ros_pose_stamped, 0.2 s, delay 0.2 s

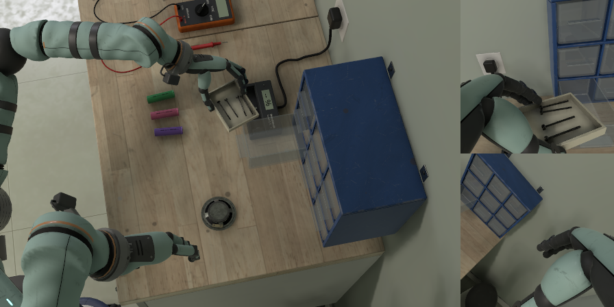R 441 14 484, 0 0 -100, 100 0 0, 81, tips 13 -10 103, 18 89 104, 3 89 105. L 610 366 225, 23 -57 -79, -93 -36 -1, 62, tips 12 -4 105, 18 -75 106, 4 -81 105. Camera 501 -209 1427, 7 35 -93, 98 -19 0
right_pose: {position: {x: 0.4409, y: 0.0142, z: 0.4843}, orientation: {x: 0.707, y: 0.707, z: -0.001, w: 0.000}}
right_gripper: {position: 0.0806}
right_thumb: {thumb_x: 0.0126, thumb_y: -0.0102, thumb_z: 0.1033}
right_index: {index_x: 0.0178, index_y: 0.0890, index_z: 0.1043}
right_middle: {middle_x: 0.0034, middle_y: 0.0894, middle_z: 0.1053}
left_pose: {position: {x: 0.6101, y: 0.3662, z: 0.2251}, orientation: {x: 0.778, y: -0.537, z: 0.273, w: 0.179}}
left_gripper: {position: 0.0615}
left_thumb: {thumb_x: 0.0120, thumb_y: -0.0040, thumb_z: 0.1047}
left_index: {index_x: 0.0181, index_y: -0.0749, index_z: 0.1057}
left_middle: {middle_x: 0.0036, middle_y: -0.0814, middle_z: 0.1049}

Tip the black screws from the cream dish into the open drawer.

right_pose: {position: {x: 0.4409, y: 0.0141, z: 0.4843}, orientation: {x: 0.707, y: 0.707, z: -0.001, w: 0.000}}
left_pose: {position: {x: 0.6468, y: 0.3621, z: 0.2156}, orientation: {x: 0.786, y: -0.525, z: 0.277, w: 0.173}}
left_gripper: {position: 0.0471}
left_thumb: {thumb_x: 0.0120, thumb_y: -0.0202, thumb_z: 0.1038}
left_index: {index_x: 0.0170, index_y: -0.0681, index_z: 0.1062}
left_middle: {middle_x: 0.0039, middle_y: -0.0714, middle_z: 0.1044}
